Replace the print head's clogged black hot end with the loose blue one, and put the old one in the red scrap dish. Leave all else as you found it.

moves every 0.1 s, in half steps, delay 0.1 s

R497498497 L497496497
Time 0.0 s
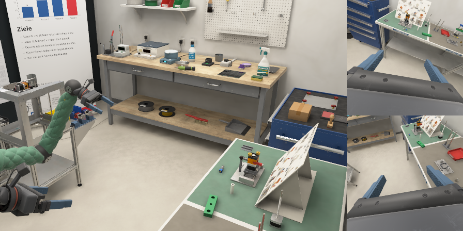C524 R411649437556550566579490440110e354703309 L411660629586542471469500405110e300744653

R497496497 L497494497
R499490499e504496504 L499488499e500492500
R499480499e504488504 L497480500e500482500
R497472497e503480503 L496472498e501476499
R496466498e501474501 L497466497e501468499
R497460497e503464503 L497456497e500460500
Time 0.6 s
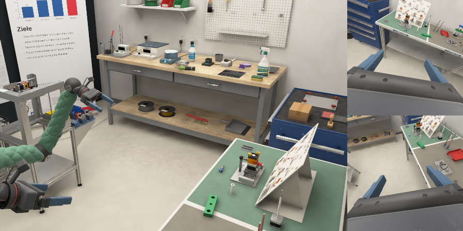C524 R411646437556550566579491440110e355700309 L411657630586542471469499405110e300741653

R497452497e503460503 L497450497e501452501
R497446497e507456505 L497446497e503448503
R499442499e508454506 L499442499e503444506
R499448499e507456505 L497446500e501448504
R496452498e504460504 L496450498e501452501
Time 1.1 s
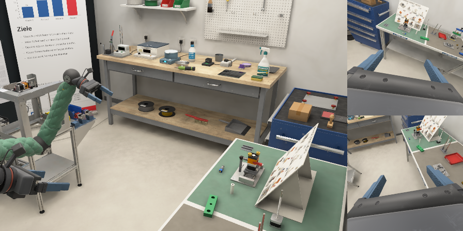C524 R411633437556550566579491440110e355688309 L411644629586542471469499405110e300728654

R496456498e503462503 L497454497e501456499
R497454497e503462503 L497452497e501456499
R497454497e503460503 L497452497e500454500
R497454497e503460503 L497452497e501454501
R497454497e503462503 L499454499e501456501
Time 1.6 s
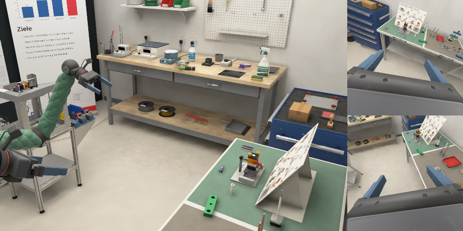C524 R411621437556550566579491440110e355676309 L411632629586542471469499405110e300716654

R497456497e504464504 L497454500e501456501
R497458497e504464504 L496456498e500458500
R497454497e504462504 L497452497e501456501
R496454498e504462504 L497454497e503456500
R496458498e503464503 L497456497e501460499
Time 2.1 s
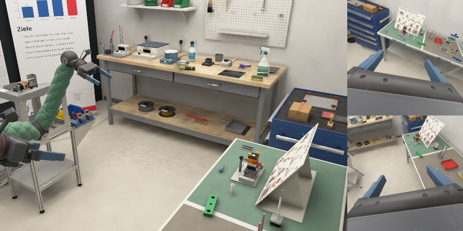C524 R411609437556550566579491440110e355664309 L411620630586542471469499405110e300704654

R497456497e503462503 L497454497e500456500
R497452497e504460504 L497452497e501454501
R497456497e504462504 L496454498e501456501
R497458497e504464504 L496456498e501458501
R497458497e504466504 L497456497e501458501
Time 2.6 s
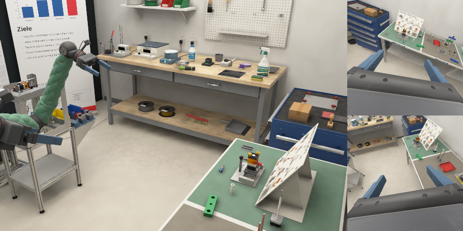C524 R411598437556550566579491440110e355653309 L411609630586542471469499405110e301693654

R497456497e504466504 L497456497e501458501
R497458497e504466504 L497458497e501458501
R497460497e504466504 L497458497e500460500
R496460498e504466504 L497458497e501460499
R496454498e504462504 L496452498e503456500
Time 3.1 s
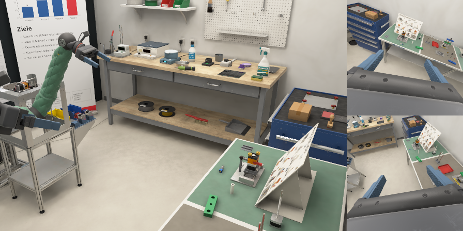C524 R411587437556550566579491440110e355642309 L411598629586542471469499405110e300683654

R497454497e504460504 L496452498e501454501
R497456497e504464504 L497456497e501456501
R497458497e504466504 L497458497e500458500
R497462497e503466503 L497460497e501462499
R497466497e500468503 L497462497e500464497
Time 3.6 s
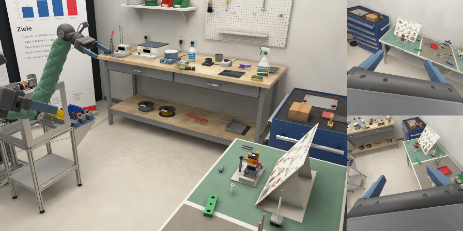C524 R411576437556550566579491440110e355631309 L411587630586542471469499405110e300672654

R497474497e500476503 L497472497e500474497
R497480497e503486503 L496480498e501482499
R497490497 L497490497
L497492497
hold
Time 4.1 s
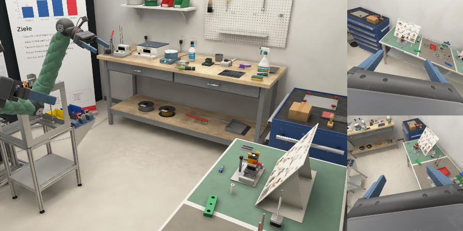C524 R411571437556550566579490440110e354625309 L411582630586542471469499405110e300666653

hold
hold
Re500498500
Re488482487
R496496498e481462482
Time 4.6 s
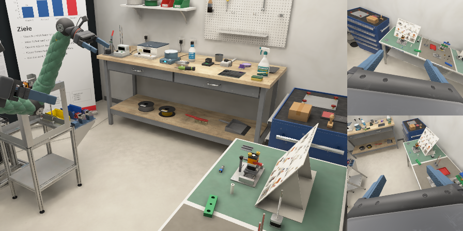C524 R412571437556550566579491440110e354624308 L411581630586542471469499405110e300666653

Re477458477
Re477462477
Re483472483
hold
hold
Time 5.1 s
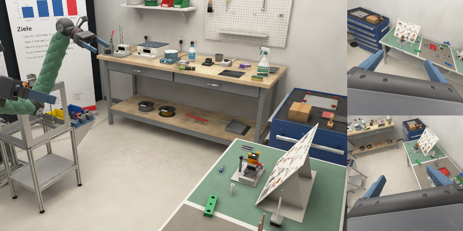C524 R411571437556550566579490440110e347614302 L411581630586542471469499405110e300666654

hold
hold
hold
R499518493498504504500 L505508479501500501500
R502546490497510511500 L515524457503498506500
R508576488495518518500 L528540435504498510500
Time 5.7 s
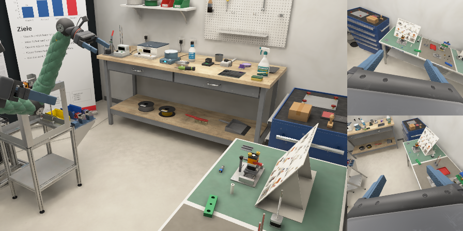C524 R412572437556551565579491439110e346613302 L412582628586543472469500405110e300666654

R511598485492522521500e495518497 L534550418504498513500
R508610482493526522500e492522497 L536556411502498514500
R505612479492528524500e495524497 L532556410504498513500
R500620476492530524500e496528501 L528560405505498514500
R496614477490530522500e497528503 L524558406505498514500e525468507
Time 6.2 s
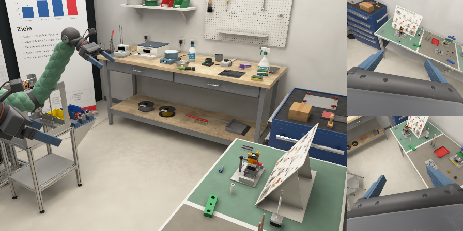C524 R415599433557565550565501424110e343618300 L421597608581553475471499404110e301661656

R489612475490532519500e497530503 L516556407504498513500e533476500
R483612472490532519500e497530503 L514558404502498514500e541482495
R478614469490532519500e494534503 L508562401503498516500e554492489
R472608469491532516500e494532503 L502558404505498514500e562504479
R466606468489532515500e494534503 L497560401505498514500e570516470
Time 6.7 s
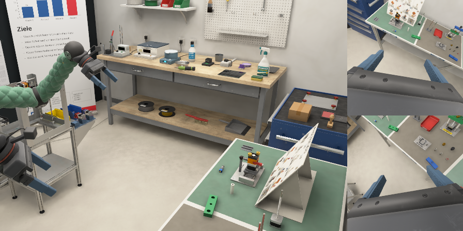C524 R412630427555579527540504408110e340625299 L427614583573565479474498404110e309655656

R465594470491530514500e494532503 L490558402504498513500e572528460
R472570477494524511500e497524503 L483558403504498513500e569536454
R478546485495516507500 L477560402503498516500e571540450
R486522491 L471558405503498516500e568540447
R493504495499502501500 L464558409504498513500e561542442
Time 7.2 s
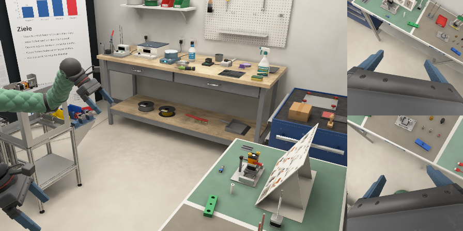C524 R405653420550586509516501401110e338632299 L425631557564575484476499403110e326661647

L455558408505496514500e558536448
L451554415503496516500e550504469
L445552418503498516500e546480483
L445548426504498513500e543468491
L452538441504498510500e537472494
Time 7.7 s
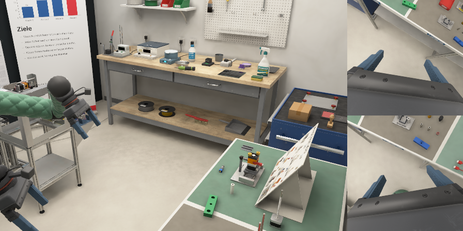C524 R405654420549587508515500401110e338632299 L413647533554583489480500402110e339665637

R499498501 L467526460501498507500e526490487
L483512481500500506500
L492504494
hold
hold
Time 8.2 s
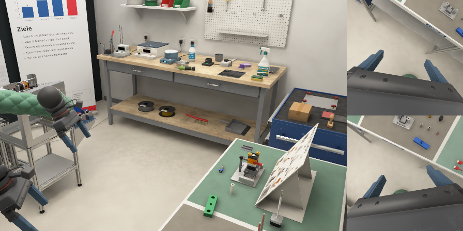C524 R405654420549587508516500401110e338632299 L406654523549587491481501402110e345661635

hold
hold
R497496500 L499496501
R496494501 L497494503
hold
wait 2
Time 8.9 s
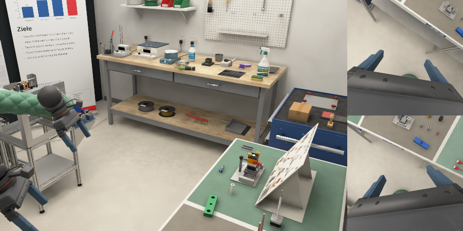C524 R404653420549587508515500401110e338632299 L406653523549587491481500402110e345661636

Le503490503
Le503468516
L497496500e504450523
Le504446523
Le503448521
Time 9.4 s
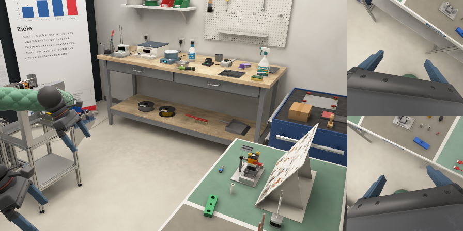C524 R404653420549587508515500401110e338632299 L406653523549587491481501402110e345655639

Le502450520
Le502452517
Le502452517
R497498500 Le504452513
Le504452513
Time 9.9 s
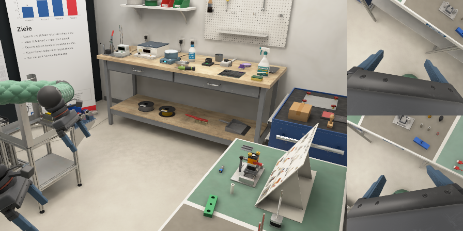C524 R404653420549587508516500401110e338632299 L406653523549587491481500402110e345640644

Le502454511
Le504456507
Le502458509
Le504460504
Le504460504
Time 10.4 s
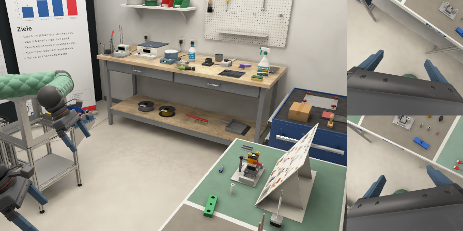C524 R404653420549587508516500401110e338632299 L406653523549587491481500402110e345627647

L497498500e503466506
Le503478503
hold
hold
hold
B501501500
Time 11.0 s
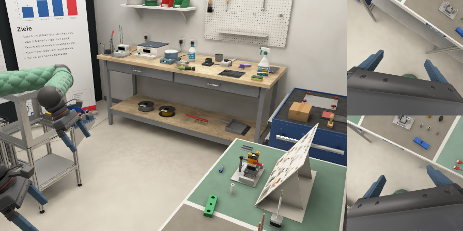C524 R404653420549587508516500401110e338632299 L406653523549587491481500402110e345619649

B502504499
B504508497
B507513495
B510517494
B512521493
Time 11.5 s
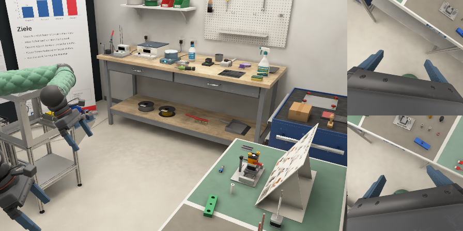C524 R406653422550587508514500401110e338632302 L409653525549587490480500402110e349620651

B514525492
B516529490
B519533488
B521537487
B522540487
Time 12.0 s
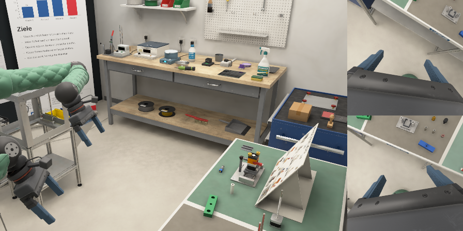C524 R413653431550587506511500401110e341632313 L420653535549587488476500403110e363620662

B524543486
B527547484
B528549483
B530553482
B532555481
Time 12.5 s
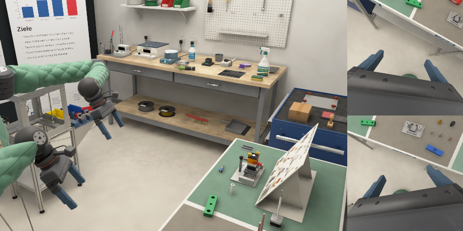C524 R425653447550587503505500400110e346632332 L438653549548587486470500404110e388620679

B533557480
B534559480
B535561479
B536563478
B537564478
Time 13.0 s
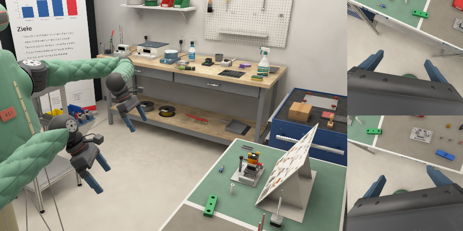C524 R442653464550587499497500400110e354632355 L462653566546587482463500407110e422620698

B537563479
B538565478
B537565477
B538566477
B537564478
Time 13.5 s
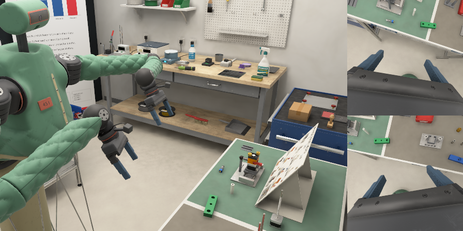C524 R462653483550587495489500401110e365632381 L491653582545587478456500410110e462620718

B538566477
B537563478
B537564478
B535562479
B535561479
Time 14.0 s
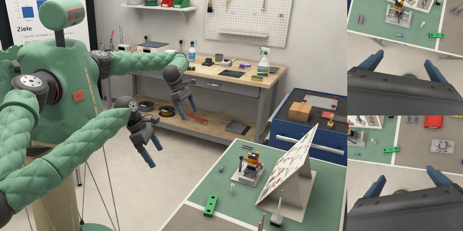C524 R484653499549587491481500402110e379632406 L521653596543587474448500414110e503620733

B533557481
B532555481
B531554481
B530553482
B528549484
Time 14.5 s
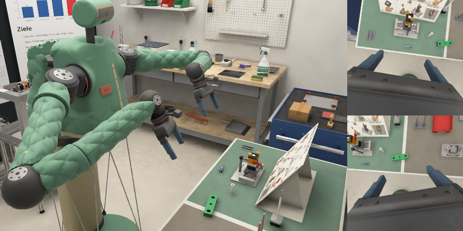C524 R504653512548587487474500404110e392632427 L548653606541587471442500419110e541619744

B527546484
B525543485
B522539487
B520536488
B518532489
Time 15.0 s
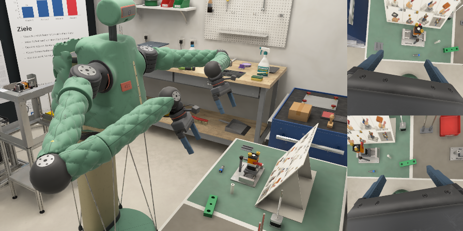C524 R520653521547587484468500405110e404632443 L569653612539587469438500422110e570620751

B516528490
B514524491
B511521493
B508516495
B507512496
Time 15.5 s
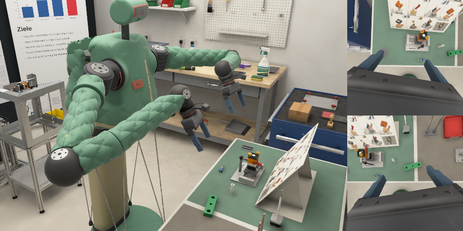C524 R529653526547587483465500406110e412632452 L581653615538587468435500424110e588619754

B505507497
hold
hold
hold
hold
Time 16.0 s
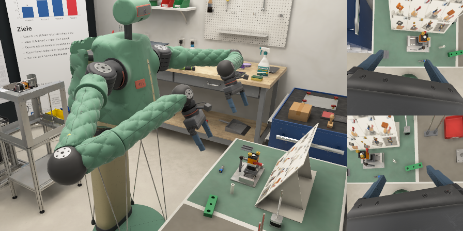C524 R531653526547587482465500406110e413632454 L583653615538587468435500424110e593620754

hold
hold
L503504495507516496497
L504510486517534492495
L506518473529556487500
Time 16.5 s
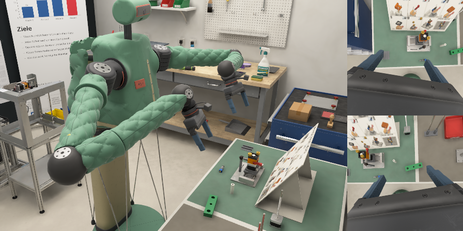C524 R531653526547587482465500406110e414632454 L584654615537587468429504430105e593620754

L509526465538576482495
L512530460541588482500e526490442
L512530460541592482495e526486445
L513528461539594484500e524490446
L513530461537594488495e523492442
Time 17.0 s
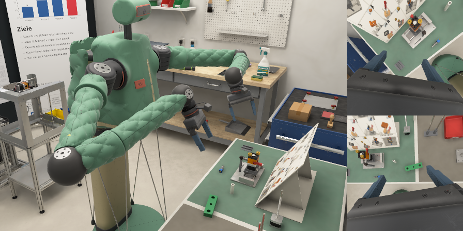C524 R531653526547587482465500406110e414632454 L588662604529592475405531503095e599617742

L513530461536596489500e522494440
L513528461533596489495e520492442
L513530461530598492500e518492439
L513530461529600493495e516494437
L513528461526600496500e515498438
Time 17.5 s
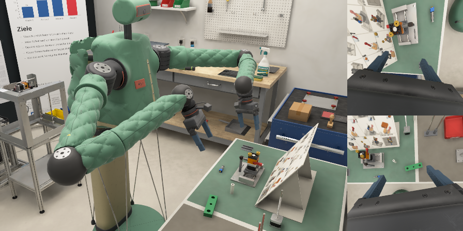C524 R531653526547587482465500406110e413632454 L592671593519597484450523583080e604614728

L513530461524602497495e513500437
L513530461523602498500e513498440
L513528461521602500495e512498436
L513528461518600502500e511500437
L513528461517602504495
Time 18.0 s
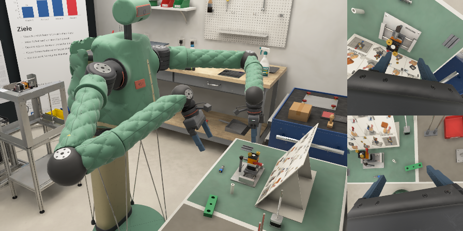C524 R531653526547587482465500406110e413632454 L596680582509599493540503591070e607613713

L513528464512596505500
L513522467511588506495
L508516479507564505500
L504510486504544504495
L502504496501520501500
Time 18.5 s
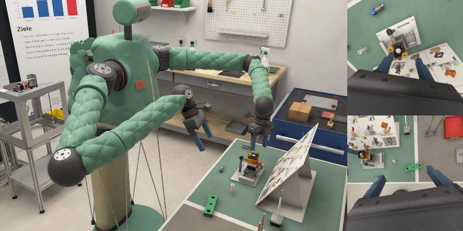C524 R531654526547587483465500406110e414632454 L599687573500600500592500539055e609614699

L499498501500506500495
hold
L500496503500500500495
hold
L500498503500500500495
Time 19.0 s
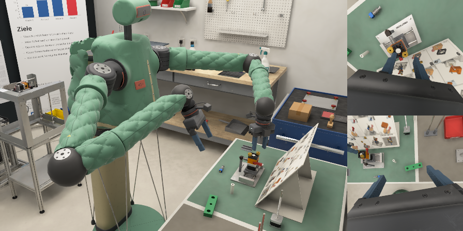C524 R531653526547587482465500406110e414632454 L600687573500600500594500533045e609614698

hold
L500498503500500500494
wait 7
L498498504
hold
hold
L500496503
hold
hold
hold
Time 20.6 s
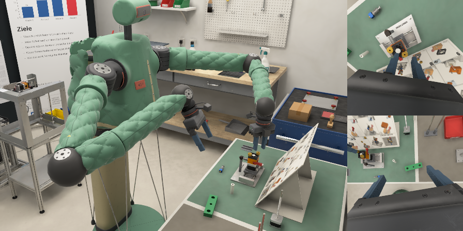C524 R531653526547587483465500406110e414632454 L600687573500600500594500533034e609614698

hold
L498506504499516499500
L498516504499532499500
L497520503500536500500
L499518501499530501500
L499518501497518500500
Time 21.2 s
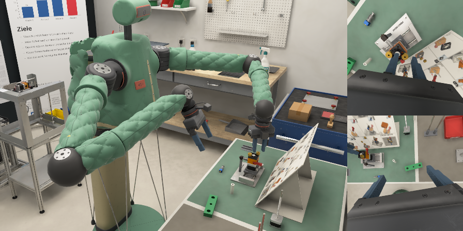C524 R531653526547587482465500406110e414632454 L599691573500600500599500513034e609615698

L500518503499506499466
L498510504
hold
hold
L500498503
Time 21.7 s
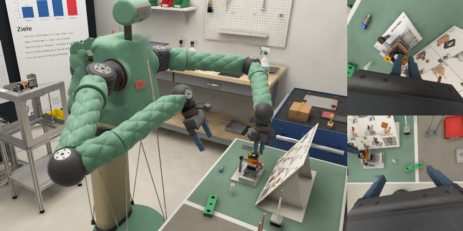C524 R531653526547587483465500406110e414632454 L599694573501600499600500508017e609617698

hold
hold
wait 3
L500498503500456500500e499504487
L500498503500410500500
L500498503500392500500
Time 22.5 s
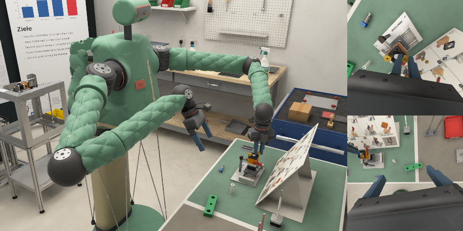C524 R531653526547587483465500406110e413632454 L600694573500600500598500520017e609617698

L498498504499390501500
L500498503499388501500e499516493
L499498501499386501500
L499498501500390500500
L499498501500388500500
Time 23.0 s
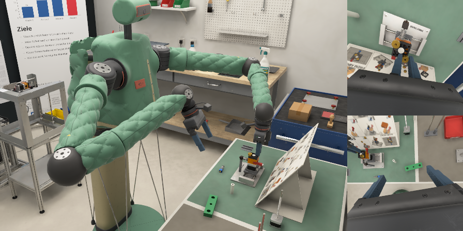C524 R531653526547587482465500406110e413632454 L600694573500600500534500594017e608620698

L500498503497388500500e499514496
L500498503497388500500
L500498503497390500500
L499498501500386500500
L499498501500388500500
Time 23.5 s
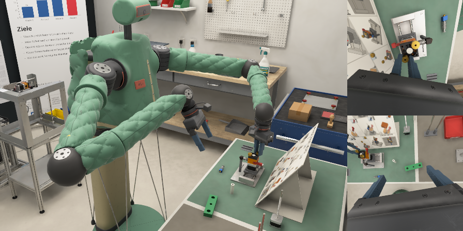C524 R531653526547587482465500406110e413632454 L600694573500600500436500577017e608623699

L499498501499388499500e497518494
L500498503497388500500
L500498503499388499500
L500498503500386500500e498518491
L500498503500388500500
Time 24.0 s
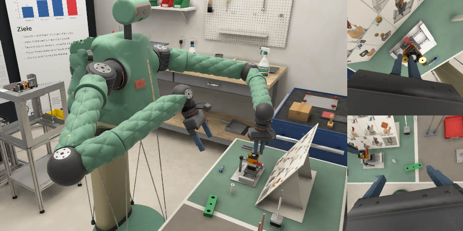C524 R531653526547587483465500406110e413632454 L599694573500600500401500483017e607628699

L499498501500390500500
L499498501499386499500
L500498503499388499500
L500498503499388501500e497516494
L500498503499390501500
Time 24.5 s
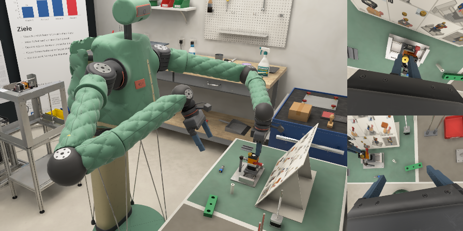C524 R531653526547587483465500406110e413632454 L600694573500600500466500406017e606632699

L499498501500388500500
L499498501500386500500
L499498501499390501500
L500498503499392501500
L500498503500400500510
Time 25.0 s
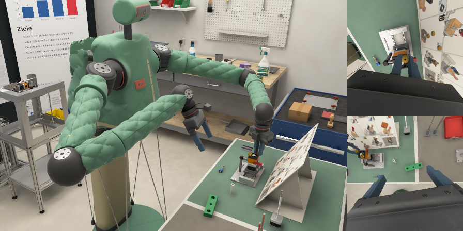C524 R531653526547587483465500406110e413632454 L600694573500600500564500423017e605637699

L500498503500434500500
hold
hold
L497496503499508499500e502494493
L497496503499546499500
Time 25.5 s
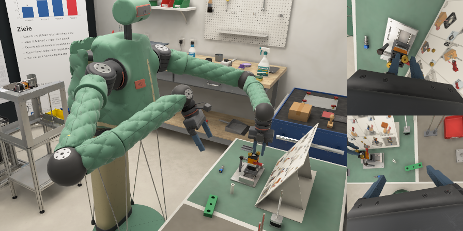C524 R531653526547587483465500406110e413632454 L600694573500600500592500461027e605640699

L500496503500586500500
L500498503500606500500
L500498503500612500500
L500496503500612500500e505482490
L498498504500612500500
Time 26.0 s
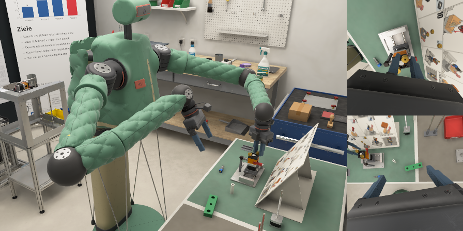C524 R531653526547587483465500406110e413632454 L600694573500600500541500409027e606636700

L497496503500610500500
L499496501500610500500
L499496501499612499500e503484489
L500498503499614499500
L500498503500614500500
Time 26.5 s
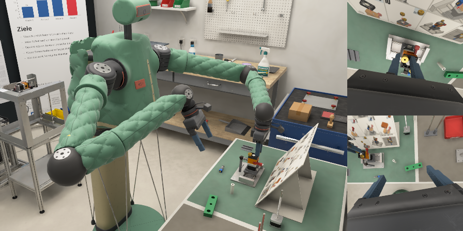C524 R531653526547587483465500406110e413632454 L599694573500600500443500418027e607631699

L500498503500610500500
L498498504500610500500e503484489
L498496504500614500500
L499496501500612500500
L499498501500612500500
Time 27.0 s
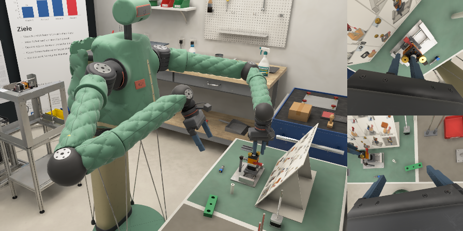C524 R531653526547587482465500406110e413632454 L600694573500600500400500509027e608626699

L500496503500612500500
L500496503500612500500e502488490
L498498504500614500500
L500498503500612500500
L500498503500612500500
